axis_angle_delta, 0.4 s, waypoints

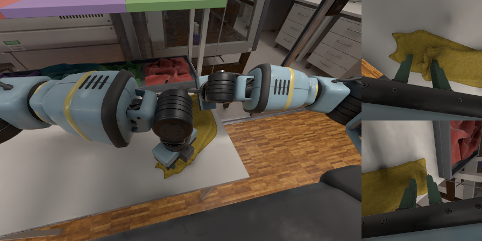R 612 -167 840, 71 2 -71, 71 3 71, 20. L 370 -35 816, 1 -1 -100, 62 -79 1, 36. Base. Head -12 52. Camera 218 -15 1200, 61 -12 -78, -20 -98 0

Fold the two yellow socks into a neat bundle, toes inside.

right position: -0.7 0.0 1.1; rotation: -0.03 1.00 -0.08 0.7; gripper: 2.1
left position: 0.0 0.1 -0.3; rotation: 0.78 0.63 0.03 0.6; gripper: 3.6
base: 0.0 0.0 0.0
